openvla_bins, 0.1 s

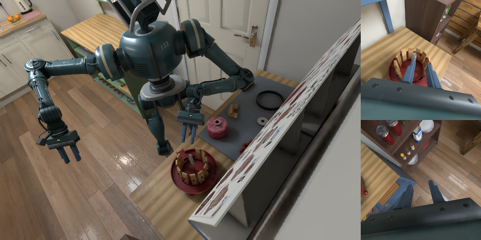R -464 170 801, 21 92 34, -98 21 4, 40. L 31 86 784, -15 99 3, -93 -15 33, 28. Base. Camera 1701, -16 -63 -76

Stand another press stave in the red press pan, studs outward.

128 128 128 128 128 128 93 143 119 126 126 120 119 65 128 128 128
